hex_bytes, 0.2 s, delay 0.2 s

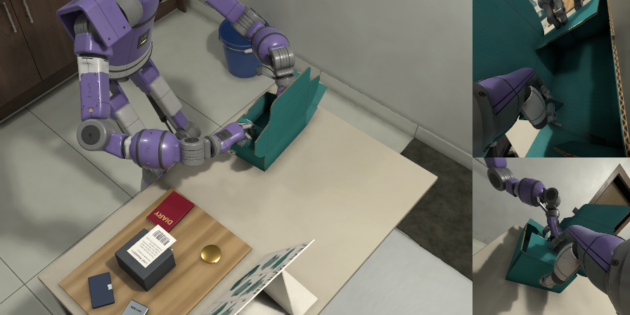R -19 1365 1160, 40 86 32, 67 -52 54, 64, tips 15 7 124, 23 85 125, 6 87 125, -10 41 66. L 136 1414 1277, 20 98 2, -1 -2 100, 0, tips 16 -35 107, 20 -49 106, 7 -46 60, -10 -43 55. Base. Camera 2246, -2 78 63, 100 3 0

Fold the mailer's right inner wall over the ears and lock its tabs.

7F481582D7B883D7B86927FC83E8047FD7CC7F78017C67FC8008008007FC7F97F87F981A803FFF800800800800800800800800800800800800800800800
